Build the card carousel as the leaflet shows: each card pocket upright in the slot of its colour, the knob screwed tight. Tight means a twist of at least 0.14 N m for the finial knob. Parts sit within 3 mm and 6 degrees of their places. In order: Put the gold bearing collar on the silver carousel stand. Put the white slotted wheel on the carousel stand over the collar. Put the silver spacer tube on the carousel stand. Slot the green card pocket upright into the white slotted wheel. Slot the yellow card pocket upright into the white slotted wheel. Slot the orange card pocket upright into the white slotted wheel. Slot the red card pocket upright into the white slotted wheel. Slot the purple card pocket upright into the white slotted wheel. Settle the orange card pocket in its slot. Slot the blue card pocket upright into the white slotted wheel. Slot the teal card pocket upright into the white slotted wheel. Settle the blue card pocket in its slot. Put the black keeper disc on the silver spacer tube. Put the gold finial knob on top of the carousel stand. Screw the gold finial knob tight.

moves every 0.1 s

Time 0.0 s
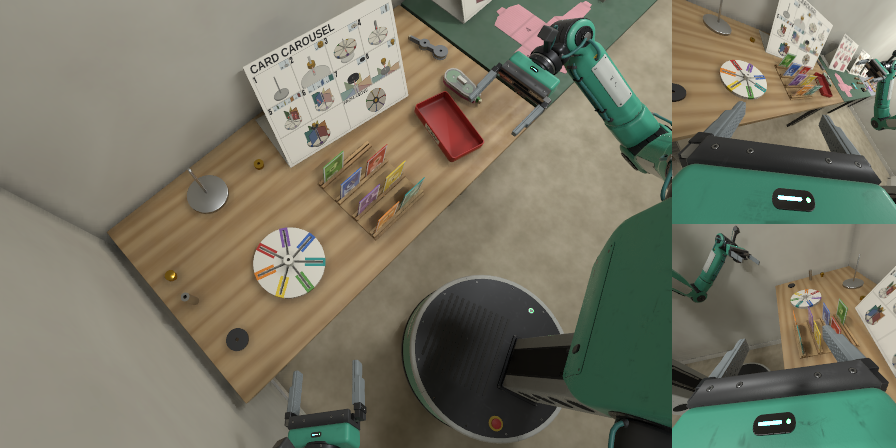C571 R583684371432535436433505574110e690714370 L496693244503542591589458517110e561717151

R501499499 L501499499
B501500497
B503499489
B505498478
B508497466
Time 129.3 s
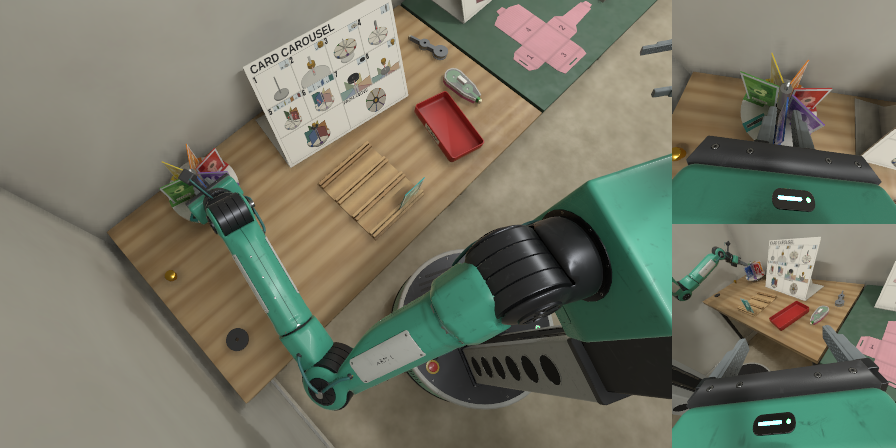C571 R673684401406535504506505600110e747714323 L420716345449564557575500567022e499707240

L522477500500507500500
L537485502500513500500
L551496503500517500500
L556501503501519500500
L557502503501519500503
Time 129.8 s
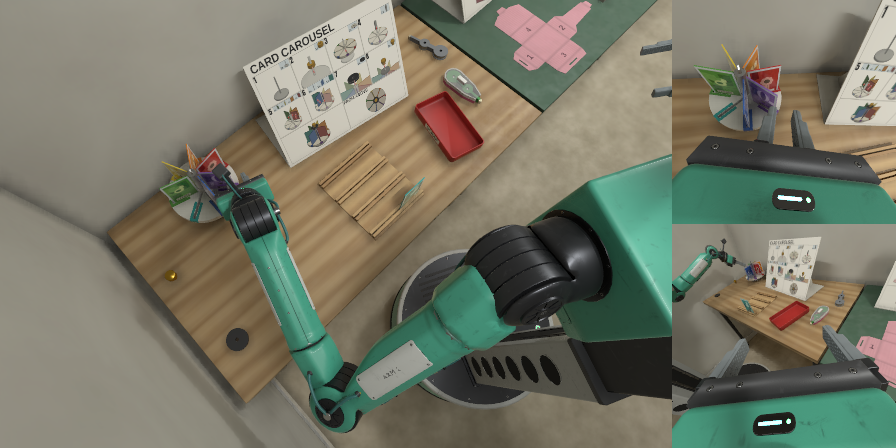C571 R673684401406535504506505600110e747714323 L444712347467564569590500543024e502705231

L557502503500519500500
L557502503500519500500
L557501503500519500500
L557501503500520500500
L558502503500520499500
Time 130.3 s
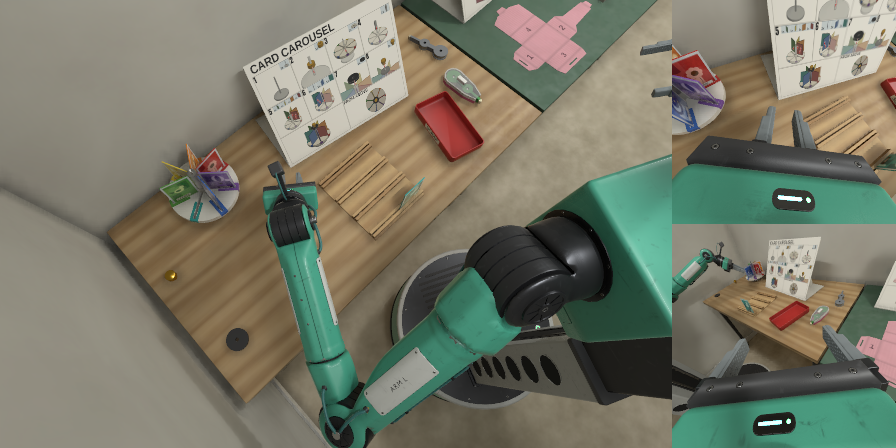C571 R673684401406535504506505600110e747714323 L476713349493564576600501508025e507703223

L558502502500519499503
L557502501500519500500
L557502501500519500500e495492495
L557501501500520499500
L557502501500520499500
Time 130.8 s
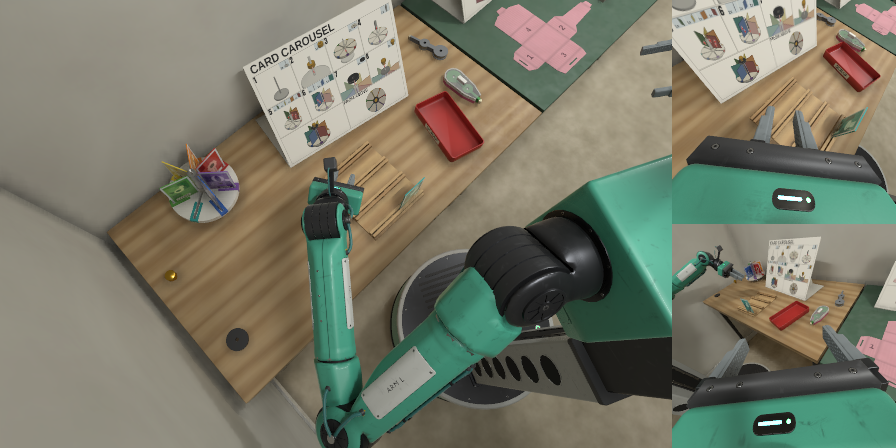C571 R673684401406535504506505600110e747714323 L507714351521565573596500473028e506700220

L557502501500519500500
L557501500500519500503
L557501499500519500500
L557502499500519499500
L554505500500519499500
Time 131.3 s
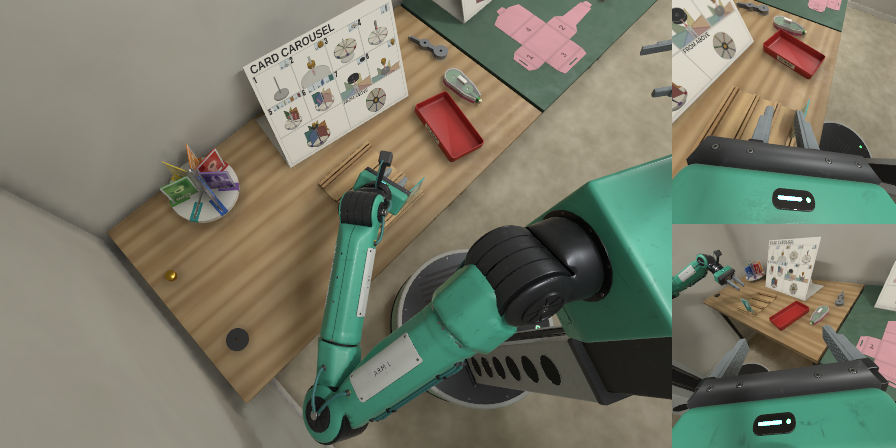C571 R673684402406535504506505600110e747714323 L538716351545565561581500441031e500699226

L549508500501517500500
L532514499501511500500
L514517499500505500500
L504511499
L501503499
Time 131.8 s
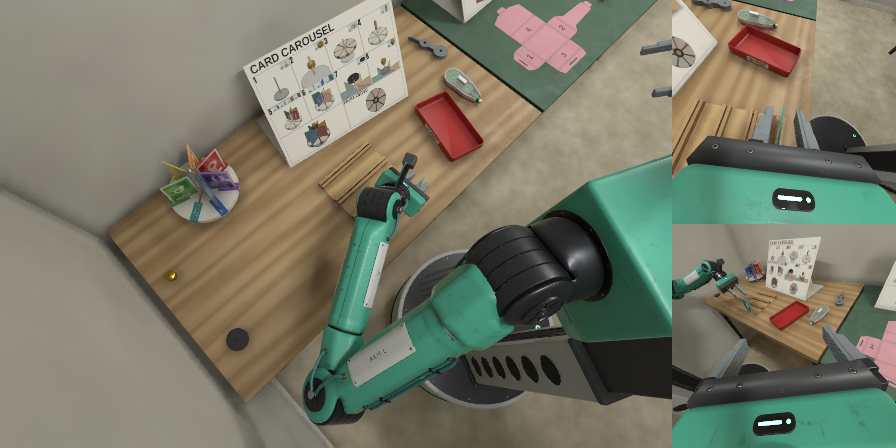C571 R673684401406535504506505600110e747714323 L550722351553565555572500430031e499703232

hold
hold
hold
hold
L499500499
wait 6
L500507499500501500493
L500514499500502500487
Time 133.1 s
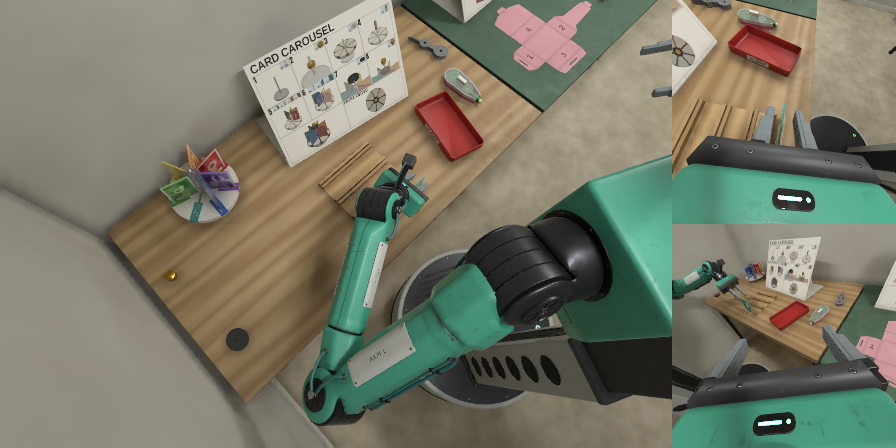C571 R674684402406535504506505600110e747714323 L550724351553565554571500430024e499703232

L500516499500502499500
L500514499500502499500
L499509499
hold
hold
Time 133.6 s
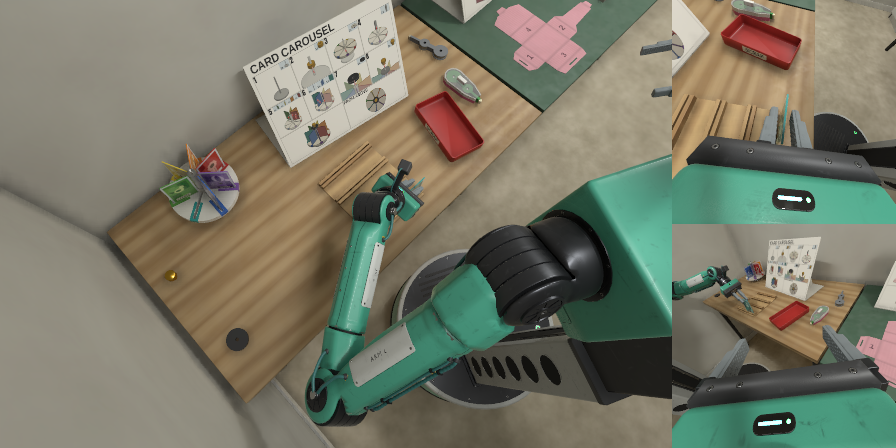C571 R673684402406535504506505600110e747714323 L549730351555564553569499428018e500703231

hold
L500499499500500501482
hold
hold
hold
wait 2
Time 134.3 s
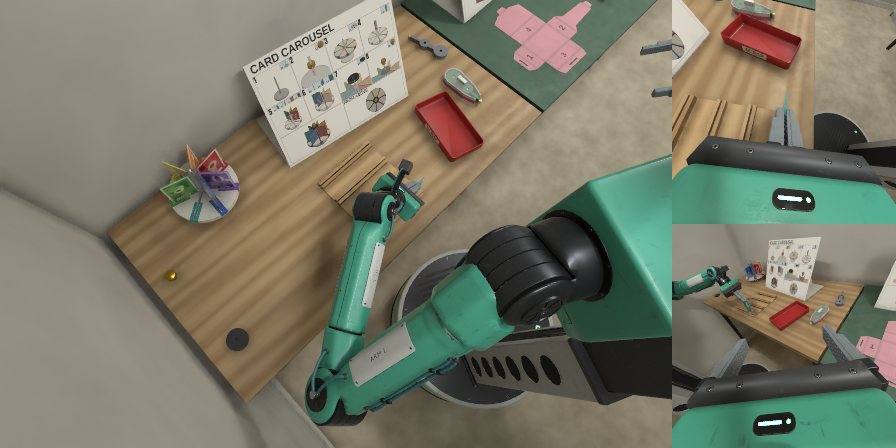C571 R673684402406535504506505600110e747714323 L549730351555565553569500428002e500703232

L500490499
L499480497
L494474487501498500500
L488473475501497499500e503479471
L481482465500495500500e525488456
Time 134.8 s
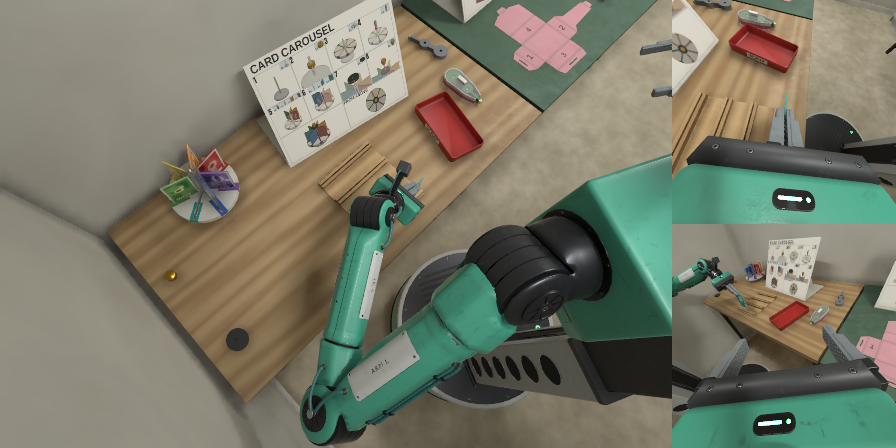C571 R673684402406535504506505600110e747714323 L545719344553564555572500430002e499697225

L474493460500494500500e539489448
L464498465500494500500e534484455
L456498475500493500500
L450498486500493500500
L447498493500494500500
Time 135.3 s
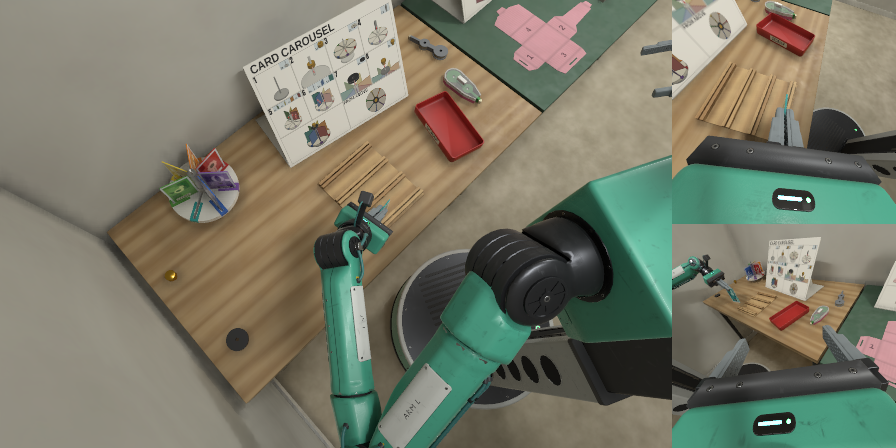C571 R674684401406535504506505600110e747714323 L523717330546564561580500439002e514690205

L445498495499494500500
L446497495500494500500
L447497496500494501500
L447497496500493501500
L447497495500493500500
